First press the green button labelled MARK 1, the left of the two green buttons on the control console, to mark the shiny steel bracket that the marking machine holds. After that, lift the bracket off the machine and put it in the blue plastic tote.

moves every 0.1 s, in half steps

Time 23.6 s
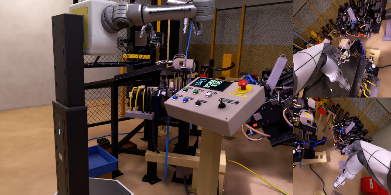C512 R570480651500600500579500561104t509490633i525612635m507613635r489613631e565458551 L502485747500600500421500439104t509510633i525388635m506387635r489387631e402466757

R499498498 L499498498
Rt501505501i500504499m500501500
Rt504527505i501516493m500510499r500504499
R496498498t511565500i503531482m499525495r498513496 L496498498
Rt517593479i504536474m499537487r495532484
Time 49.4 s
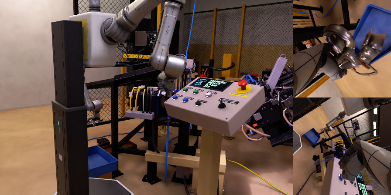C512 R528556536531581549450470581000t523548587i519552635m507547580r489543571e527436507 L383664750422557525444454432008t516468633i520437632m509451568r489453560e366544728

R497540499e501540502 L500538500e500540500
R497540499e500542500 L500538500e500542500
R497538499e499540503 L500536500e500540500
R499540498e500540500 L499538498e500542500
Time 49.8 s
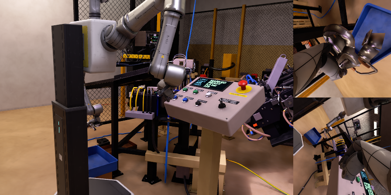C512 R528565536531581549450470581000t523548587i519552635m507547580r489543571e527444507 L383672750422557525444454432008t516468632i519437632m509451568r489453560e366552728

R499540498e500540500 L499538498e500542500
R499538498e498540501 L499538498e500542500
R499540498e500542500 L500540500e500542500
R497542499e500542500 L500540500e500542500
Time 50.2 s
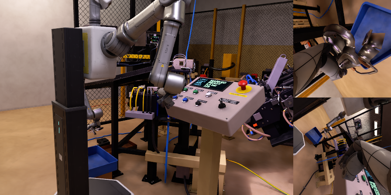C512 R528573536531581549450470581000t523548587i519552635m507547580r489543571e527453507 L383681750422557525444454432008t516468632i519437632m509451568r489453560e366561728

R497540499e501542502 L500538500e500542500
R499538498e501540502 L499536498e498540501
R499540498e500540500 L499538498e500540500
R497540499e499542498 L499538498e500540500
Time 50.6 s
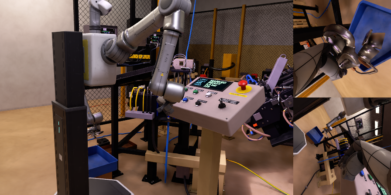C512 R528582536531581549450470581000t523548587i519552635m507547580r489543571e527461507 L383690750422557525444454432008t516468632i519437632m509451568r489453560e366570728

R497540499e500540500 L500538500e500540500
R499540498e500540500 L500538500e500542500
R499538498e501540502 L500538500e500540500
R499538498e500540500 L500536500e500540500
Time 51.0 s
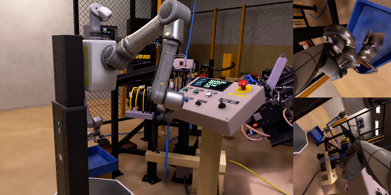C512 R528590536531581549450470581000t523548587i519552635m507547580r489543571e527470507 L383698750422557525444454432008t516468632i519437632m509451568r489453560e366578728

R497538499e500540500 L500536500e500540500
R497538499e500540500 L499536498e500540500
R499538498e500538500 L499536498e500540500
R499536498e498538501 L500534500t505468486e499538503
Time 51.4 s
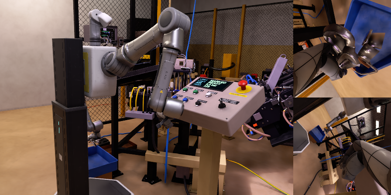C512 R528599536531581549450470581000t523548587i519552635m507547580r489543571e527478507 L383706750422557525444454432008t516468632i519437632m509451568r489453560e366586728

R499540498e499540503 L500536500t505468486e499540503
R497540499e501542502 L500538500t505468486e500542500
R499540498e500542500 L500540500t505468486e502542499
R500538500e500540500 L500538500t505468486e500542500
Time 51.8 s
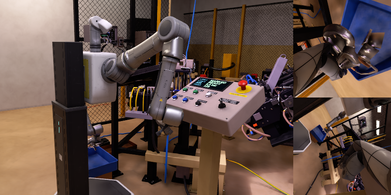C512 R528607536531581549450470581000t523548587i519552635m507547580r489543571e527487507 L383715750422557525444454432008t516468632i519436632m509451568r489453560e366595728

R499540498e500542500 L501538497t505468486e500542500
R497540499e500542500 L499538498t505468486e500542500
R497542499e500542500 L500540500t505468486e500542500
R500542500e500542500 L500540500t505468486e500544500
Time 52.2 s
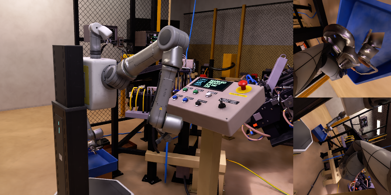C512 R528616536531581549450470581000t523548587i519552635m507547580r489543571e527495507 L383723750422557525444454432008t516468632i519436632m509451568r489453560e366604728

R499542498e500542500 L500540500t505468486e500542500
R499538498e499540503 L500536500t504468486e498540501
R497532499e501534509 L500530500t504468486e496536505
R498524501e502526511 L500522500t504468486e497528507
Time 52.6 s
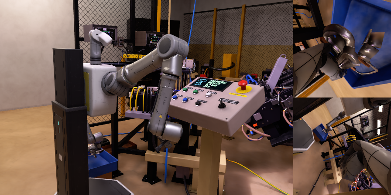C512 R528624536531581549450470581000t523548587i519552635m507547580r489543571e527504507 L383731750422557525444454432008t516468633i519436632m509451568r489453560e366612729

R499516498e500518504 L500514500t504468486e498518504
R499508498e500510500 L500506500t504468486e500512500
Lt504468486
Lt504468486
Lt504468486
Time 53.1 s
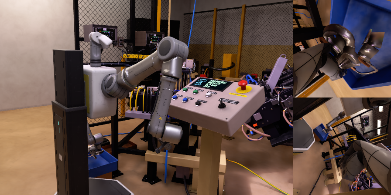C512 R528625536531581549450470581000t523548587i519552635m507547580r489543571e527506508 L383733750422557525444454432008t516468633i519436632m509451568r489453560e365614729

Lt504468486
Lt504468486
L502506499t504468486
L502520499501502502500t504468486i502518494
L503540498499504503500t504468486
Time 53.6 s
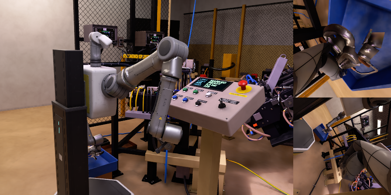C512 R528625536531581549450470581000t523548587i519552635m507547580r489543571e527506508 L383736750422556526444453432008t516468632i520436633m508451568r489453560e367616728

L506556499499506503500t503468486i501518493
L508566498499504503500t504468486
L505570497499504503500t504468486
L503566498t503468486e543550456
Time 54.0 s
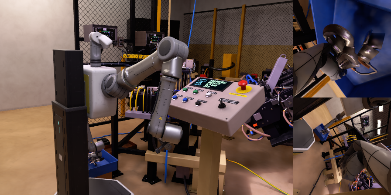C512 R528625536531581549450470581000t523548587i519552635m507547580r489543571e527506508 L384750750420554527443450434008t516468632i520436633m508451567r489453560e374627720

L502556499t503468486
L504542500501502497500t503468486
L501530497t503468486
L500520500t503468486
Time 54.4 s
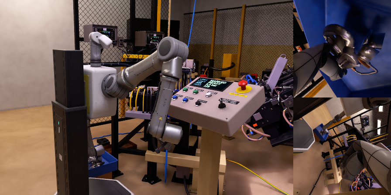C512 R528625536531581549450470581000t523548587i519552635m507547580r489543571e527506508 L384759750421554528443450435008t516468632i520436633m508451567r489453560e381635712

L500514500t503468486
L502508499t503468486
Lt503468486
Lt503468486
Lt503468486
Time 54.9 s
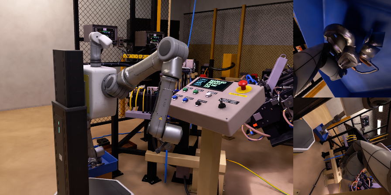C512 R528625536531581549450470581000t523548587i519552635m507547580r489543571e527506508 L385760750421554528443451434008t516468632i520436633m509452567r489453560e383637709

Lt503468486
Lt503468486
L500500500t503468486
L503502501t503468486
L504502500t503468486
L503500501498500497500t503468486
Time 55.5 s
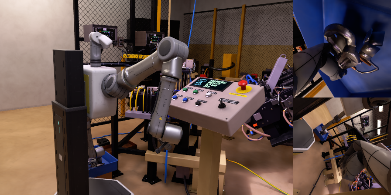C512 R528625536531581549450470581000t523548587i519552635m507547580r489543571e527506508 L385761750421554528443451434008t516468633i520436633m509452567r489453560e383637708

Lt503468486
Lt503468486
Lt503468486
L500500500500500500500t501483494i500509497m499500500
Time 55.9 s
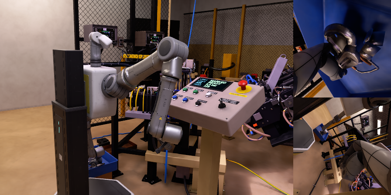C512 R528625536531581549450470581000t523548587i519552635m507547580r489543571e527506508 L385761750421555528442451435008t516468632i520436633m509452567r489453560e383637709

Lt500501500i500501500m500500501
Li500499500m500500501
Lm500499500
Lt500499500i500500499m500500499
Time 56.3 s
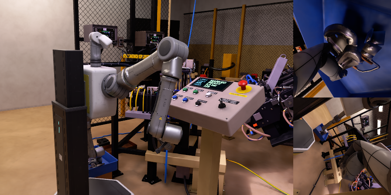C512 R528625536531581549450470581000t523548587i519552635m507547580r489543571e527506508 L385761750421555528443451435012t515471633i520433633m509451568r489453560e383637708

Lt500500499i500501500
L500498500500500500500t500504499i500497500m500501500
Lt498511500i498488501m499503505r500502505
Lt497516501i497480501m498502510r500503507
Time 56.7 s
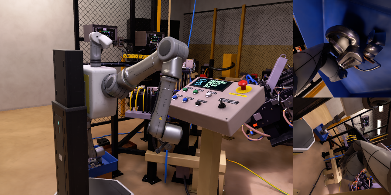C512 R528625536531581549450470581000t523548587i519552635m507547580r489543571e527506508 L385761750421555528443450435019t515475632i520426634m508453568r489454562e384637708

Li496477501r500503507
Lt499508501i496481499m499499507r500501506
Li497483499m500499504
hold
